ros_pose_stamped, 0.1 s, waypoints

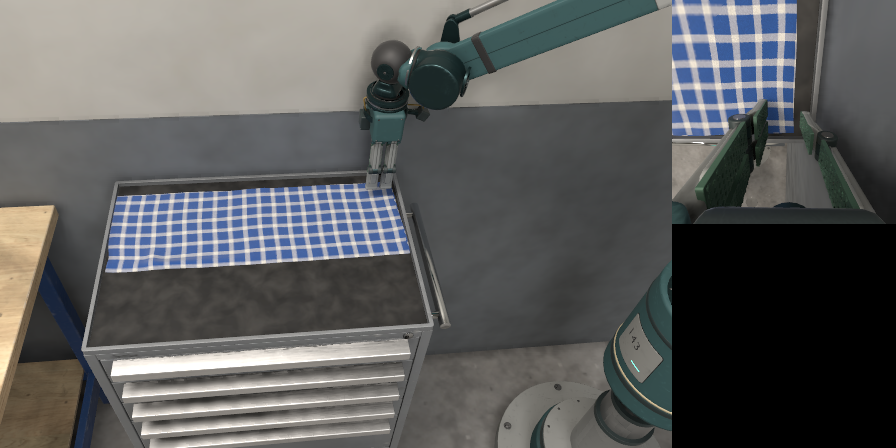R 718 -388 55, 0 -1 -100, -1 -100 1, 49. Camera 963 621 1014, -10 -66 -74, -99 11 4
pose: {position: {x: 0.7177, y: -0.3883, z: 0.0549}, orientation: {x: 1.000, y: -0.003, z: 0.002, w: 0.007}}
gripper: {position: 0.0485}

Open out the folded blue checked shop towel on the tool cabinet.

pose: {position: {x: 0.7167, y: -0.3893, z: 0.0276}, orientation: {x: 1.000, y: 0.002, z: 0.003, w: 0.011}}
